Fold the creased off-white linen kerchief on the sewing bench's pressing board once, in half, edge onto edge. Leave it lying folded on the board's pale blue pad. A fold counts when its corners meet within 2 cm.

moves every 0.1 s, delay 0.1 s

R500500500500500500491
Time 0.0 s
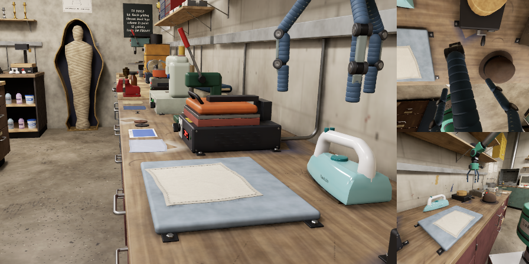C512 R547512378500600500584500446128e436378359

R492500511498499500500
R481500529494498499480
R473500542492497499500
R471502545492496499491
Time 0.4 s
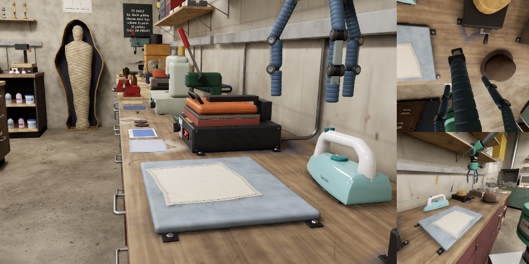C512 R540513389501600493585495448108e432377363

R472504543492496499500
R472504544492496499492
R472505545492497499500
R472507544492497500492
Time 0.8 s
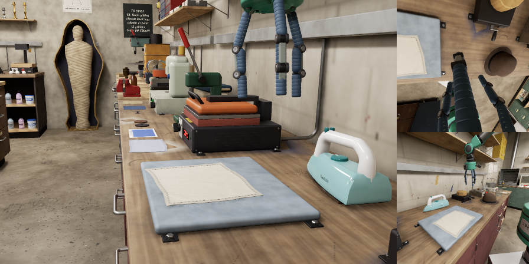C512 R527515410504598479588486454087e428377371

R472509544492497500500
R472509543493496500491
R473511543493496500500
R472512543493497500492
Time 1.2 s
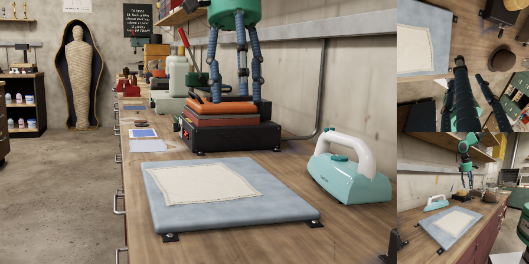C512 R515519428507594467590480461069e428380382

R473514543492497499500
R473514542492497499492
R473515542493496500500
R474517541493496500492
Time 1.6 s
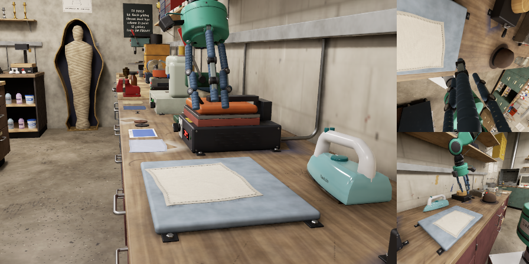C512 R505524444510590457591475468056e429385397

R474518541492497499500
R474520541492497499493
R474521540493497500500
R474522539493497500500
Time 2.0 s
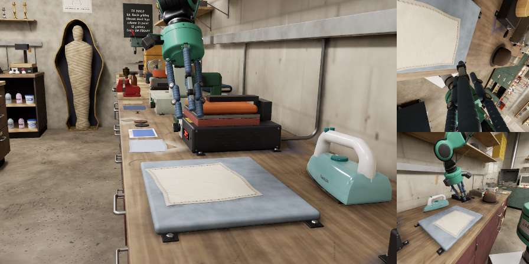C512 R494533462513584447592470476040e430394415

R475524539492496499500
R476527538492496499500
R476528536492497499500
R477530535493497500500
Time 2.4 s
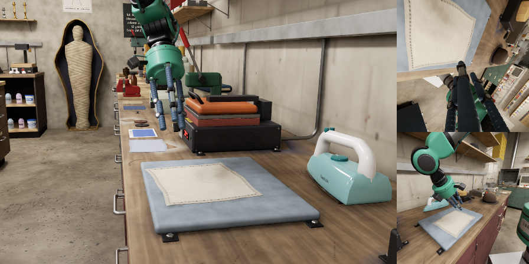C512 R484543478517576438593466485040e429407434

R478534534494497500500
R480537531495497499500
R484538525496498499500
R489535517
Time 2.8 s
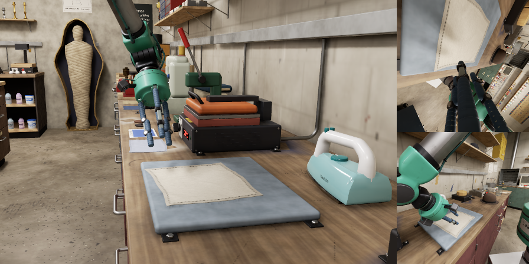C512 R475559491521570432593464491040e427423451

R494528509
R497519504
R499510501
R501503500
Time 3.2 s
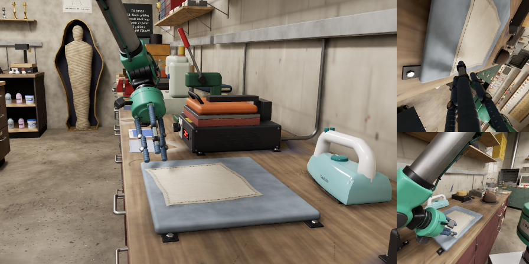C512 R474568494521570432593464491040e427429456

hold
hold
hold
hold
R503500496500502500500
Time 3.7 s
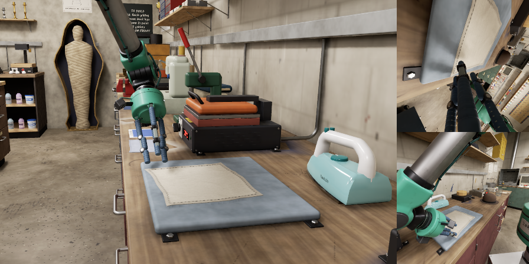C512 R474568494521570432593464491040e427429456

R505501492500503500500
R505501493
hold
hold
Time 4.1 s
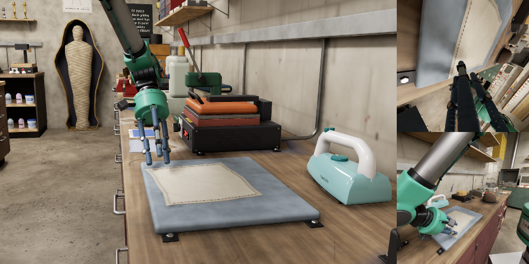C512 R475568492519570432593464489040e429429455

hold
hold
R500502500
R500504500
R500506500
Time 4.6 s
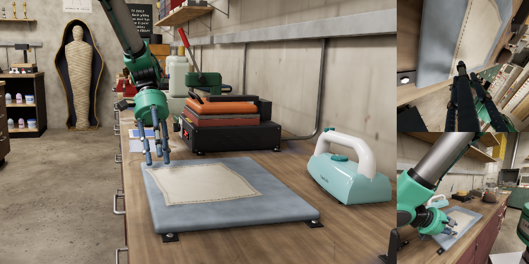C512 R475569492519570431593464489040e429430455

R500506500
R500506500
R500505500
R500506500
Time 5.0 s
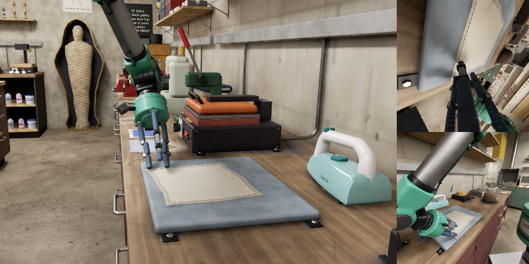C512 R475571492519570431593464489040e429431456

R500500500
hold
hold
hold
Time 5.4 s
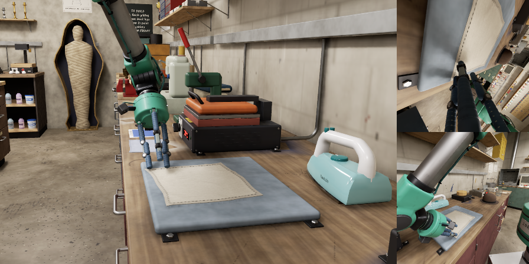C512 R475571492519570431593464489040e429431456

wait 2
R500501500
R500503500500501500490
R500504500
R500505501501500500490
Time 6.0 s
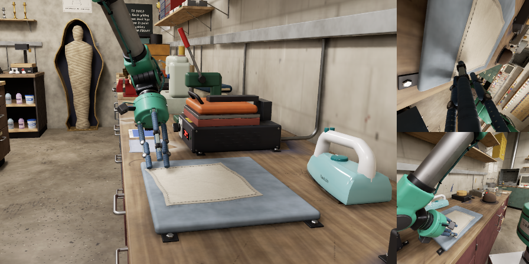C512 R475571492518570431593464488040e429431456

R500506502
R500506501500500500490
R500507501500500500490
R500508501501500500490
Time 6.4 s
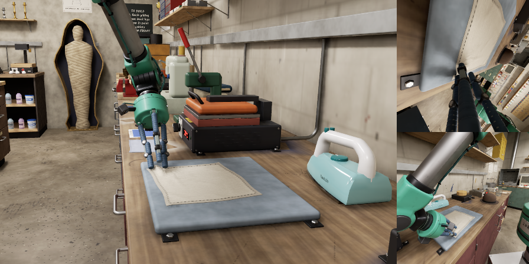C512 R475572493518570431593465488029e429432457

R500508500501500500490
R501506500501500500491
R501506499500499500491
R501504499
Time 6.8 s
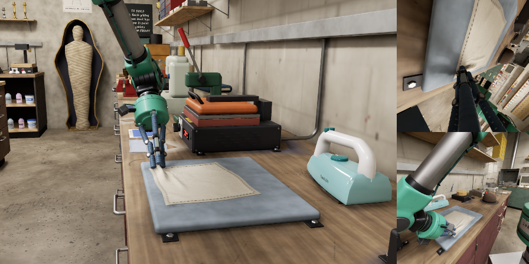C512 R475573493518571431593465488007e429433457

R501503499501500499495
hold
R501503498500500500500
hold
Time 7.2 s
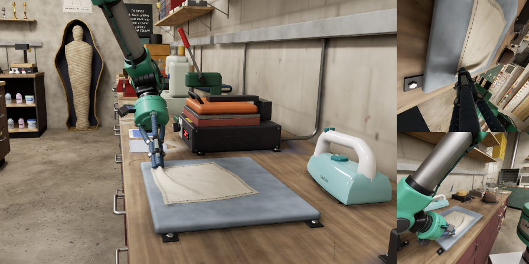C512 R475573493518571432593465488004e429433457

hold
R502492495511499503500
R503481491522499507500
R504474485530500509500
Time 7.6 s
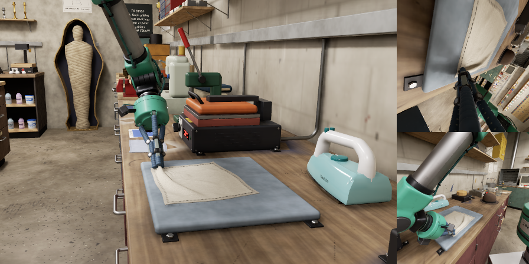C512 R476570491516580443594471485004e429422448

R505477484531500510500
R506481481530499510500
R507481478529499510500
R507486477527499510500
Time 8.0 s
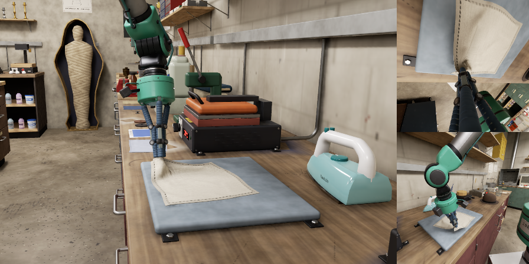C512 R477562485505597478597490478004e429398418

R508488477525499509500
R508490477523499508500
R508493477522500507500
R508495477520500507500
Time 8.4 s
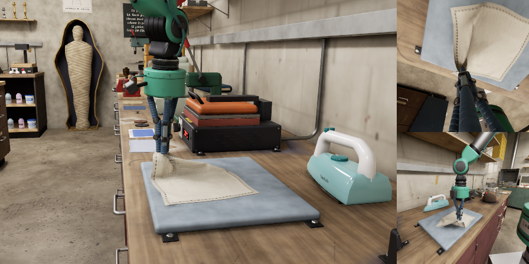C512 R481557475493599514597510479004e430389397

R508496477520499507500
R507497477521499507500
R507499476522499507500
R508500475523499507500
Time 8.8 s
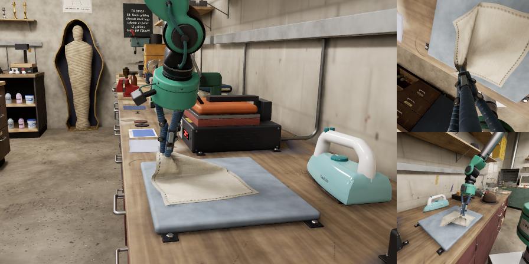C512 R484556465484589543596525484004e433392383

R510503473525499508500
R511505471527499508500
R510508471529499509500
R511513469524499507500
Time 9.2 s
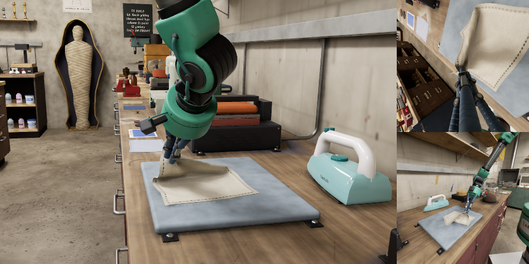C512 R488557453474565572592539498004e447404373

R512522464513499504500
R510525467504500501500
R505524480500500500500
R501518492
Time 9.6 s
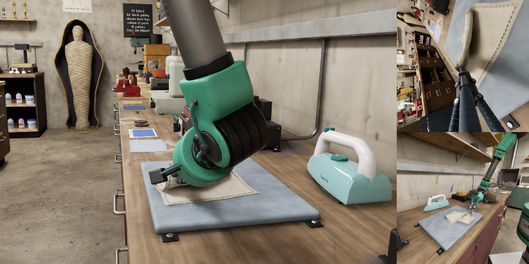C512 R493566439471549582590543505004e460415366

R500509498
hold
R500500500
hold
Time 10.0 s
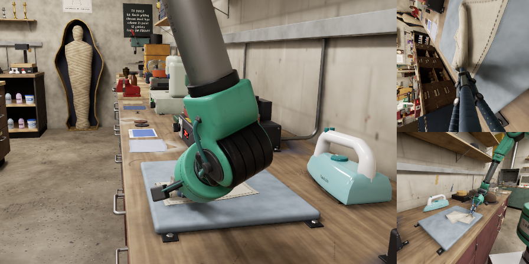C512 R493570438471550582590543505004e461417367

hold
R500500500500500500511
hold
hold
hold
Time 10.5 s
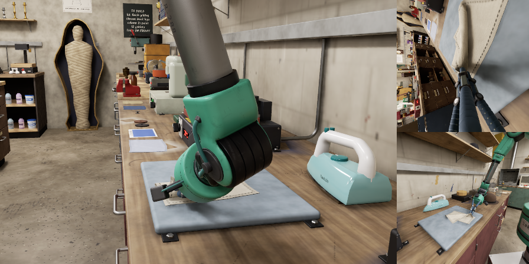C512 R493570438471550582590543505010e461417367

hold
hold
R500499500500500500505
R502494495
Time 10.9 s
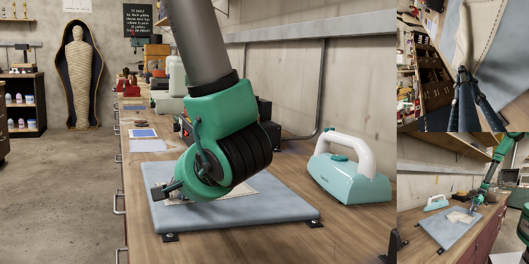C512 R493570438471550582590543505020e461417367

R504487489
R506479482
R507474480499499500500
R506472492489498495500
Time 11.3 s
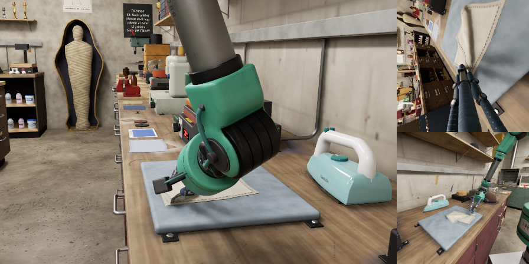C512 R495562431471550581590543505020e458411362

R505474509478497490506
R504478523472497486500
R506484526472497486510
R507488528473497486500
